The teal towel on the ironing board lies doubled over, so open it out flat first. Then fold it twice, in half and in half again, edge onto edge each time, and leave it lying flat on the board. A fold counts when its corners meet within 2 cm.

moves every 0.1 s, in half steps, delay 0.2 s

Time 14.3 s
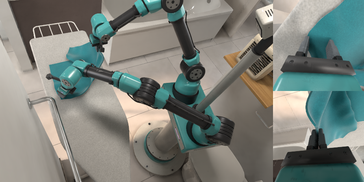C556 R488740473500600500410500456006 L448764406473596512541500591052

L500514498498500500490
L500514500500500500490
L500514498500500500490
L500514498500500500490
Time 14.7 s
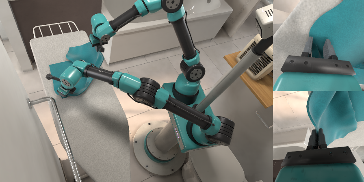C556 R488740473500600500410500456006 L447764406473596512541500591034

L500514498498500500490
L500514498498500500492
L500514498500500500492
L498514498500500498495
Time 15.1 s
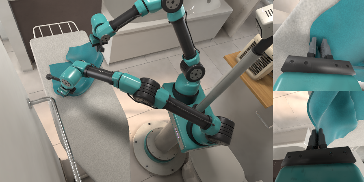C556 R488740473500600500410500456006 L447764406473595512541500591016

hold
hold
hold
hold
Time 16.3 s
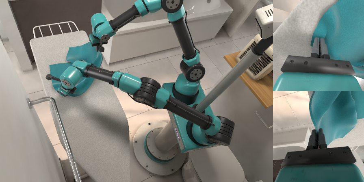C556 R488740473500600500410500456006 L448763406472595512536499593003

R492478504 L514452500510464500500
R490476502 L516452498510464500500
R492476500 L516454496510466498500
R490476500 L518452496512466498500
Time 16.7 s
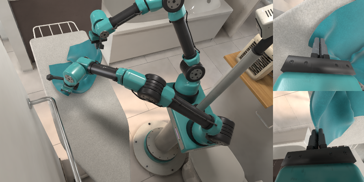C556 R487735474500600500410500456006 L451754406469595511513492599003

R488478498 L518456494512466496500
R488474496 L520454490512464496500
R484472494 L522456482512466494500
R480470490 L528454474514468494500
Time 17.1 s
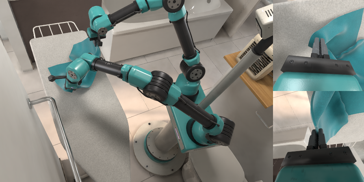C556 R484730474500600500410500456006 L455744405468594511487484598003

R476472486 L530456464514468492500
R472470484 L534456456514466492500
R468470482 L534458452514468490500
R468468480 L534458448516468490500
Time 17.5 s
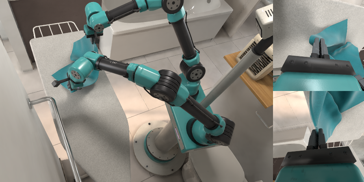C556 R480723471500600500410500456006 L461735398470594513462475589003

R466470480 L534458446516468488500
R464470480 L534458448514468488500
R462472480 L530462448514468488500
R462472480 L526464450514470488500
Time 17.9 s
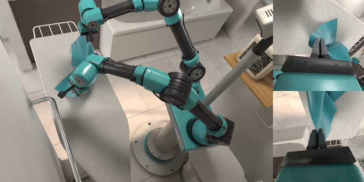C556 R472717467500600500410500456006 L469725387473595517440470574003

R462476480 L522466456516468490500
R464478482 L518468464514468490500
R464480484 L512470470514468488500
R464482486 L508470478514468488500
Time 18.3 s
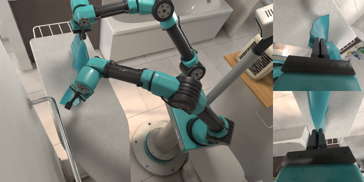C556 R464711463500600500410500456006 L474718377476595522422468554003

R466484486 L506472480514468490500
R466484486 L504474480514468490500
R466484486 L504476480514468490500
R464484486 L504476482514468488500
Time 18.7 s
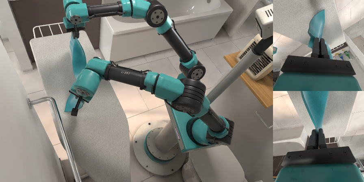C556 R457707460500600500410500456006 L476712372478594526409470530003

R464484488 L502474484514468488500
R464488488 L500476484514468488500
R464488488500500506500 L502478486514468488500
R462488486500500514500 L500480486516468488500
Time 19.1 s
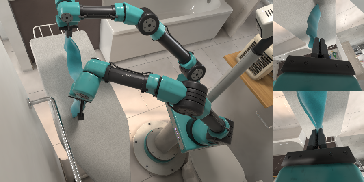C556 R449703457500600500410500456006 L477706368479593531403477505003

R460486488500500520500 L500480488516470488500
R456490488500500524500 L498482490514470488500
R458490488500500526500 L496484494514470488500
R460490488500500526500 L494486494516470488500
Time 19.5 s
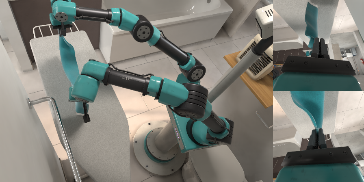C556 R441701454489599500411490456006 L477702365480591536403486480003

R464492490500500522500 L494488496514474488500
R470494492500500518500 L496490498510480490500
R482496496 L496496500506488496500
R494498500500500504500 L498498498
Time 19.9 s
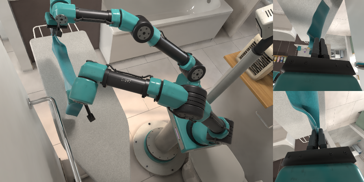C556 R432699452473596500414475456006 L476699364480589541409498459003

hold
hold
R500500500
hold
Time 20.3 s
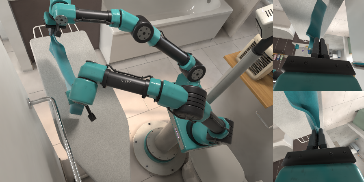C556 R431699451470595500415473456006 L475699364479588542410500456003

hold
hold
hold
hold
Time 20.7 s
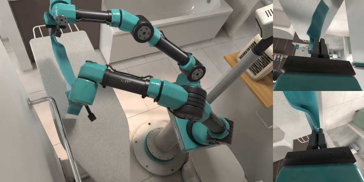C556 R431699451470595500415473456006 L475699364479588542410500456003

hold
hold
hold
hold
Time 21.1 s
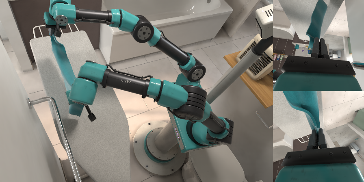C556 R431699451470595500415473456006 L475699364479588542410500456003

hold
hold
hold
hold
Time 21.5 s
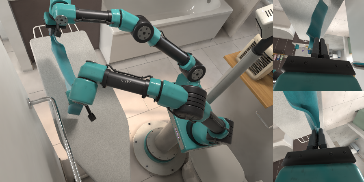C556 R431699451470595500415473456006 L475699364479588542410500456003

hold
hold
hold
hold
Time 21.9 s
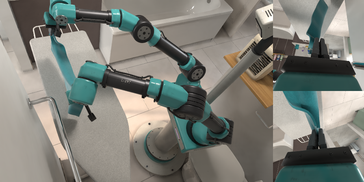C556 R431699451470595500415473456006 L475699364479588542410500456003

hold
hold
hold
hold
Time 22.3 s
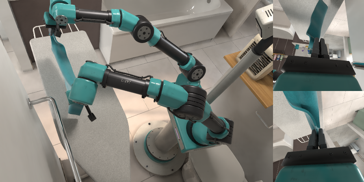C556 R431699451470595500415473456006 L475699364479588542410500456003

hold
hold
hold
hold
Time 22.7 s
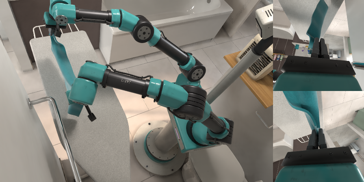C556 R431699451470595500415473456006 L475699364479588542410500456003

hold
hold
hold
hold
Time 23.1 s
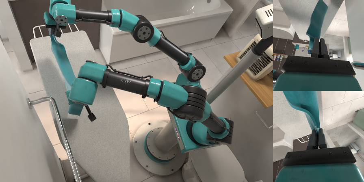C556 R431699451470595500415473456006 L475699364479588542410500456003

hold
hold
hold
hold
hold
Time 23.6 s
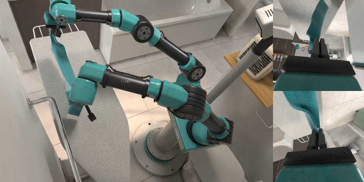C556 R431699451470595500415473456006 L475699364479588542410500456003

hold
R504512486498500496500 L506518486
R512528476498500488500 L512538474
R520550492500500480500 L518558490
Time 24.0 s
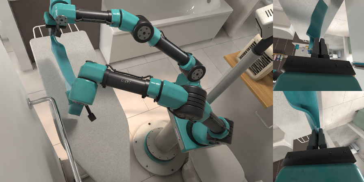C556 R431699451470595500414473456006 L475699364479588542410499456003

R526566520502500472500 L522570518
R530570538502500466500 L526568536
R536566540500500466500 L530562542
R538556544500500480500 L534552542
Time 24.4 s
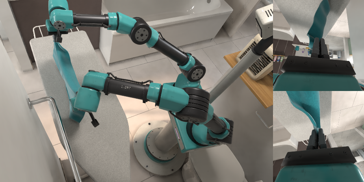C556 R436711452487599500411488456006 L479712364479588542410500456003

R536552538500500492500 L536546538
R540552536 L540548536
R546562536 L546558536
R556566540 L556564538
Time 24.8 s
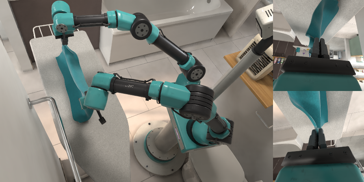C556 R444723460499600500410499456006 L487724373479588542410499456003

R560572538 L560568538
R562570536 L562566536
R564566536 L564564536
R568560538 L570560538
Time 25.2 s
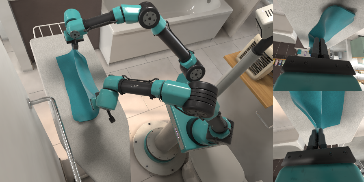C556 R456738468499600500410499456006 L499738381479588542410499456003

R572556540 L574556538
R576552540 L576550538
R578548540 L578546540
R580544540 L580544540
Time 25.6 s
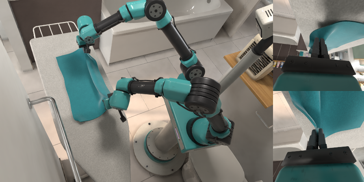C556 R471751477499600499410499456006 L514751389479588542410499456003

R582540540502500498490 L582540540
R578536538 L580534536500500498500
R568528532 L568526530
R552518522500500500500 L550518524
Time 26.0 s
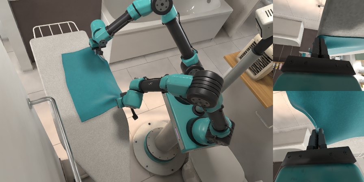C556 R489761485500600500410500456005 L531760398479588542410499456003

R528508512 L528510512
R508502504
hold
R500500500500500498500
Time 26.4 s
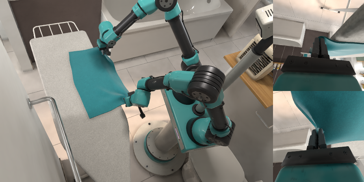C556 R498764489499600500410499456005 L540764402479588542410500456003

R500500500
hold
hold
hold
R500500500500500500540 L500500500500500500540
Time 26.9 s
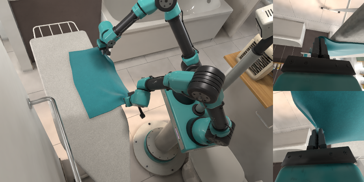C556 R498764490500600500410500456005 L540764402480588542410500456003

R500500500500500500540 L500500500500500500540
R500500500500500500540 L500500500500500500540
R500500500502500500540 L500500500500498500540
R500500500502500500540 L500500500500498500540
R500500500500500500533 L500500500500500500540
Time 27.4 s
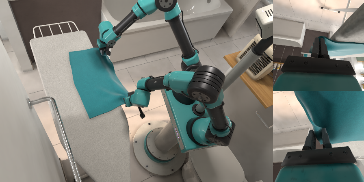C556 R498764489500600500410499456026 L540764402480588542410500457003

L500500500500500500540
L500500500500500500540
L500500502500500500540
hold
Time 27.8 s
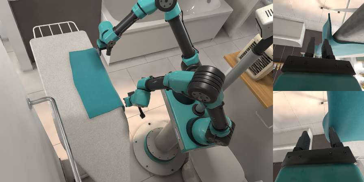C556 R498764490500600500410500456062 L540764402479588542410500456028

L500500500
hold
hold
hold
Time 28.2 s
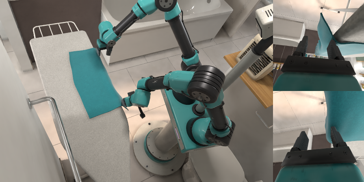C556 R498764490500600500410500456068 L540764402479588542410500456064

hold
hold
R498492500 L498492500
R496472498 L496472498
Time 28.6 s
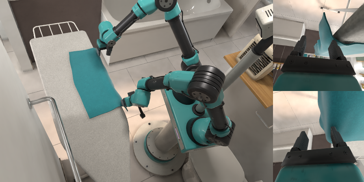C556 R498764490500600500410500456068 L540764402479588542410500456068

R488452494 L488452494
R466442490 L468444484494500498500
R444448492 L450450474488500494500
R430464494 L438466468480500490500
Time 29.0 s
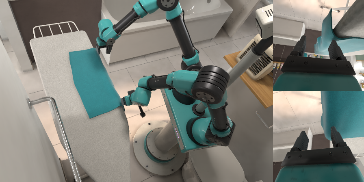C556 R496758489499600500410499456068 L539758401479588542410500456068

R424482498 L434482464474500486500
R424492502 L436494462470500486500
R428494502 L442498464470500486500
R432496504 L444498468472500486500
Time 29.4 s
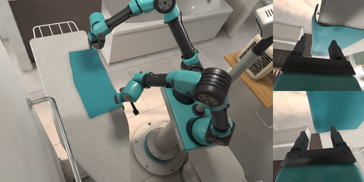C556 R482750488500600500410500456068 L527750395486595529410500456068

R436498504 L448500470472500488500
R446500504 L454500474476500490500
R460500502 L466500482482500492500
R480500502 L482500490
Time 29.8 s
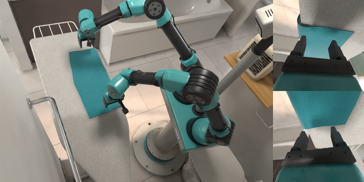C556 R467749488500600500410500456068 L514749387496600508410500456068

hold
hold
hold
hold
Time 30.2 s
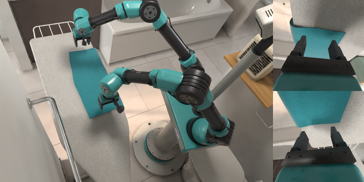C556 R462749489500600500410500456068 L510749384500600500410500456068

hold
hold
hold
hold
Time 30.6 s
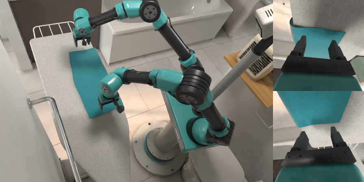C556 R462749489500600500410500456068 L510749384500600500410500456068

hold
hold
hold
hold
